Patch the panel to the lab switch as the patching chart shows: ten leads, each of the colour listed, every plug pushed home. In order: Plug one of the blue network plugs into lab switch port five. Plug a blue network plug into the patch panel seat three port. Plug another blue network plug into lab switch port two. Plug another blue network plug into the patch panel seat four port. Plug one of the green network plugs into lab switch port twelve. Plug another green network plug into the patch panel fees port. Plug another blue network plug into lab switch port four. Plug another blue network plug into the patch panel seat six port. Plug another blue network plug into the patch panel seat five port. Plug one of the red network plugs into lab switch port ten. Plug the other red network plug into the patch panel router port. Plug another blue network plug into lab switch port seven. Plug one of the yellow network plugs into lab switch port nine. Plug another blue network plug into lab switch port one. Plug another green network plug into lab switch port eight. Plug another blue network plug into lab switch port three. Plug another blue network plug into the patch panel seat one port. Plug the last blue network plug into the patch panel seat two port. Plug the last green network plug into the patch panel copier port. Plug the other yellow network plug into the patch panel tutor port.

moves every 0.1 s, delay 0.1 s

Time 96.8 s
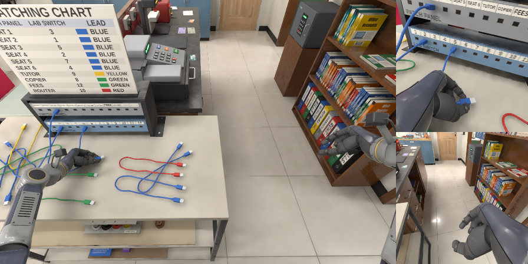C546 R595608338455585528552500585015t515525624i515568625m506543574r490540566l478539559e595623250 L396661365558571539555500417000t515464624i516441626m506456570r490460561l479460555e407620250 E500547

L500492499m500500497l500500498
Lm500500497r500499497l500500498
hold
Lm500500497r500499498l500499498
L501499499
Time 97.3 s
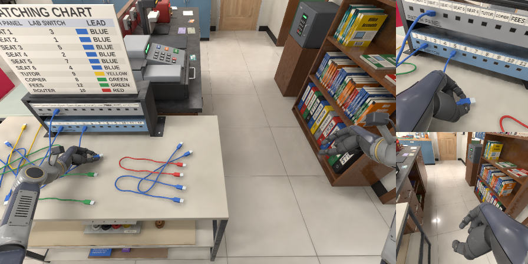C546 R595607338455585528552500585015t515525624i515568625m506543574r490540566l478539559e595622250 L396658365558571539555500417001t515464624i516441626m506456566r490459558l479460553e406619249 E500547

L500493498
L499486497500498500500m500499498r499499499l500499499
L496476496500495500500
L494468494500493500500
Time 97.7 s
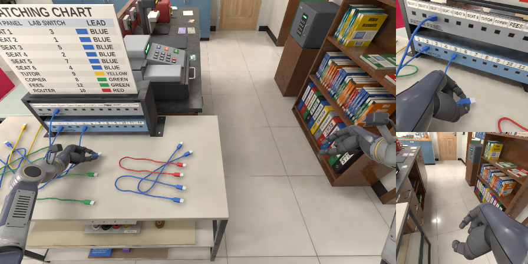C546 R595607338455585528552500585015t515525624i515568625m506543574r490540566l478539559e595622250 L396654364557571540557500418001t515464624i516441626m507455563r490459556l478458551e406619248 E500547

L492463495499490500500r500498499
L491462498499487500500t501484495i502516495
L490465502499485501500t501481493i503519493r500499500e494496501
L490468506499483501500t502479492i504522491e494495506
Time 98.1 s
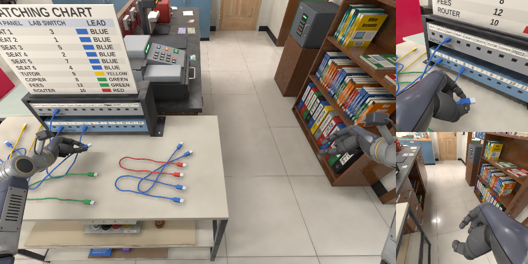C546 R595607338455585528552500585015t515525624i515568625m506543574r490540566l478539559e595622250 L391639364550572549570499429001t515464624i515440626m507455562r490457555l478458551e405619245 E500547

L488471509499482500500t503481493i504520492
L485473511500482500500t502485495i503516494
L483477512500482500500t502486496i502514495
L483480513499481500500t502484495i501516494
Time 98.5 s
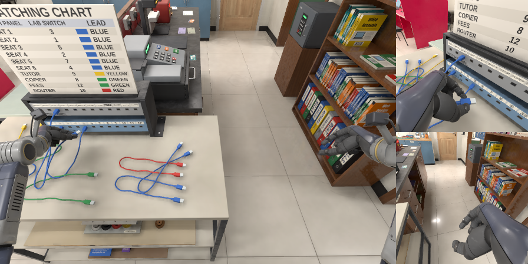C546 R595608338455585528552500585015t515525624i515568625m506543574r490540566l478539559e595623250 L385627368534573559587499450001t515464624i517441626m507455562r490457556l478458551e403616250 E500547

L482483514498481500500
L482484515499481501500t502481493i503518493
L483485516499481501500t502485495i502514495e495485529
L483489517499482500500t502482494i503517494e495483530
